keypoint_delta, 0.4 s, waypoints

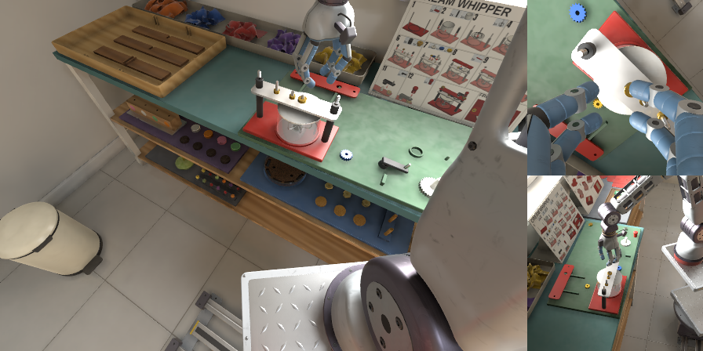R 125 328 494, 1 100 -1, -96 1 -28, 29, tips 18 -23 146, 18 22 146, -18 23 147, -18 -22 146. Head -5 56. Camera 534, 0 83 55, 100 0 0

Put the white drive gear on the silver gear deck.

R639509415495499503505499499t500501500i500500501m500499500r500501500
